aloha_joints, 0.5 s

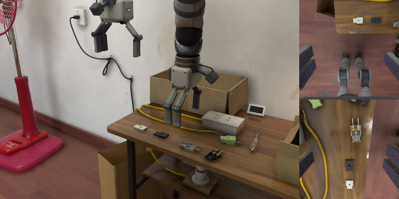R joints 134 2 17 74 -29 -37 -64, 511 -158 585, 0 0 -100, -100 0 0, 120. L joints 161 -11 23 86 -12 -48 32, 467 40 744, 0 0 -100, 0 -100 0, 120. Torso joints 337. Camera -112 -482 910, 76 54 -37, 58 -81 0
[2.807, -0.200, 0.399, 1.493, -0.213, -0.832, 0.561, 1.00, 2.339, 0.043, 0.290, 1.285, -0.501, -0.640, -1.112, 1.00, 0.337]

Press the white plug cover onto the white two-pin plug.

[2.814, -0.147, 0.372, 1.541, -0.232, -0.808, 0.526, 1.00, 2.302, -0.021, 0.302, 1.232, -0.487, -0.655, -1.074, 0.67, 0.337]
